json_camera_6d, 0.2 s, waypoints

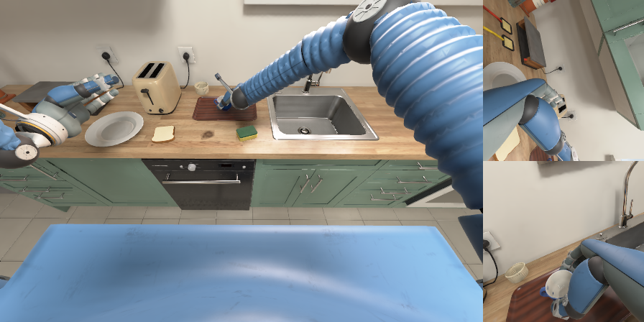R -85 -335 915, -57 8 82, 60 -63 49, 75, tips 27 20 198, 42 123 200, 11 120 199, -19 69 90. L -455 -272 543, 65 -67 36, 69 32 -65, 154, tips 26 17 196, 37 -167 199, 7 -168 200, -22 -169 194. Camera 1485, 0 -61 -79
{"right": {"position": [-0.085, -0.335, 0.915], "rotation": [-0.553, -0.771, -0.317, 0.603, -0.633, 0.485], "gripper": 0.075, "thumb": [0.027, 0.020, 0.198], "index": [0.042, 0.123, 0.200], "middle": [0.011, 0.120, 0.199], "ring": [-0.019, 0.069, 0.090]}, "left": {"position": [-0.455, -0.272, 0.543], "rotation": [-0.319, -0.668, -0.673, 0.690, 0.323, -0.648], "gripper": 0.154, "thumb": [0.026, 0.017, 0.196], "index": [0.037, -0.167, 0.199], "middle": [0.007, -0.168, 0.200], "ring": [-0.022, -0.169, 0.194]}}

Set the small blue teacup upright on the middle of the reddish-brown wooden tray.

{"right": {"position": [-0.085, -0.335, 0.916], "rotation": [-0.553, -0.771, -0.315, 0.605, -0.632, 0.485], "gripper": 0.061, "thumb": [0.026, 0.020, 0.198], "index": [0.042, 0.123, 0.201], "middle": [0.011, 0.120, 0.200], "ring": [-0.019, 0.069, 0.090]}, "left": {"position": [-0.455, -0.272, 0.544], "rotation": [-0.317, -0.668, -0.673, 0.690, 0.324, -0.647], "gripper": 0.154, "thumb": [0.026, 0.017, 0.196], "index": [0.037, -0.167, 0.199], "middle": [0.007, -0.168, 0.200], "ring": [-0.022, -0.169, 0.194]}}
